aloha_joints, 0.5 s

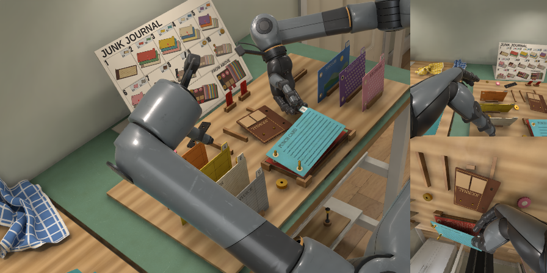R joints 57 44 -55 70 -67 102 -101, 471 -41 888, -76 64 -15, 6 -16 -99, 12, tips 17 33 123, 25 60 125, 6 61 124, -14 60 120. L joints 11 74 25 91 -82 87 -154, 503 377 1087, -2 -61 -79, -98 -12 12, 96, tips 17 13 122, 29 -106 123, 6 -107 125, -18 -107 121. Torso joints 556. Base. Camera 58 865 1581, 49 -63 -61, -84 -52 -14
[0.185, 1.287, 0.435, 1.583, -1.427, 1.515, -2.695, 1.00, 0.017, 0.013, 0.122, 0.029, -0.106, 0.123, 0.006, -0.107, 0.125, -0.018, -0.107, 0.121, 0.993, 0.762, -0.959, 1.225, -1.176, 1.778, -1.763, 0.12, 0.017, 0.033, 0.123, 0.025, 0.060, 0.125, 0.006, 0.061, 0.124, -0.014, 0.060, 0.120, 0.556, 0.000, 0.000, 0.000]

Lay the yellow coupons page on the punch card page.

[0.185, 1.287, 0.435, 1.583, -1.427, 1.515, -2.695, 1.00, 0.017, 0.013, 0.122, 0.029, -0.106, 0.123, 0.006, -0.107, 0.125, -0.018, -0.107, 0.121, 1.010, 0.759, -0.961, 1.179, -1.175, 1.801, -1.794, 0.12, 0.017, 0.033, 0.123, 0.024, 0.060, 0.125, 0.006, 0.060, 0.124, -0.013, 0.061, 0.120, 0.556, 0.000, 0.000, 0.000]
